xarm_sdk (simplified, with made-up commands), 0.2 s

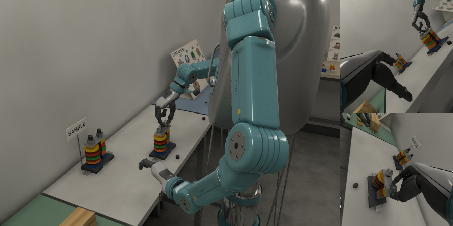R 347 -73 128, 0 0 -100, 75 66 0, 10, tips 8 28 124, 21 62 125, 7 45 69. L 274 250 82, 55 -33 -77, -66 40 -64, 96, tips 15 12 123, 21 -106 124, 4 -106 125. Base. Camera -36 970 710, 30 -85 -44, -94 -33 0
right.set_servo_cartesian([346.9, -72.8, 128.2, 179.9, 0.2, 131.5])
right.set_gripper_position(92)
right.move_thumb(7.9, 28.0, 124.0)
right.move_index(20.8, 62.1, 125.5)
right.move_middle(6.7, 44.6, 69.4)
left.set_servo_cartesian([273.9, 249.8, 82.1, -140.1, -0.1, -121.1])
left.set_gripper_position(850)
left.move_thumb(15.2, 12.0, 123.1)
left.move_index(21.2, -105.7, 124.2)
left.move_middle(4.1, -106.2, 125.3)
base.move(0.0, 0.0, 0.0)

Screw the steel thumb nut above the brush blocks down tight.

right.set_servo_cartesian([346.9, -72.8, 128.7, 179.9, 0.2, 131.4])
right.set_gripper_position(0)
right.move_thumb(14.4, 32.0, 123.0)
right.move_index(16.8, 59.1, 124.5)
right.move_middle(6.7, 44.5, 68.7)
base.move(-0.1, 0.0, 0.0)
